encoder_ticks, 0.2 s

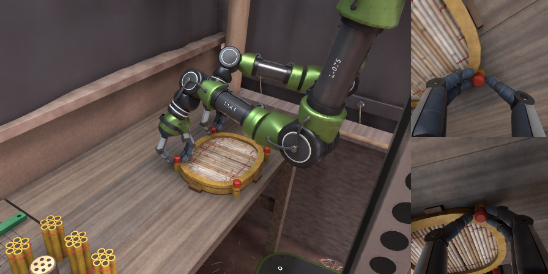R joints -12 0 98 34 -81 116, 469 -79 50, -2 -3 -100, -25 -97 3, 23, tips 0 -20 145, 12 20 147, -12 19 147. L joints -19 2 96 -33 -83 -113, 492 129 49, -4 -6 -100, 67 74 -8, 22, tips 0 20 144, 12 -18 146, -12 -20 146. Torso joints 700. Base. Camera 63 909 675, 34 -78 -53, -90 -43 5
1911,2047,3161,2439,1131,3370,23,0,-20,145,12,20,147,-12,19,147,1829,2070,3139,1676,1103,766,22,0,20,144,12,-18,146,-12,-20,146,700,0,0,2048

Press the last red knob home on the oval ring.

1911,2047,3161,2439,1131,3370,38,0,-29,145,12,26,147,-12,26,147,1829,2070,3138,1676,1103,766,35,0,27,145,12,-25,146,-12,-26,146,700,0,0,2048
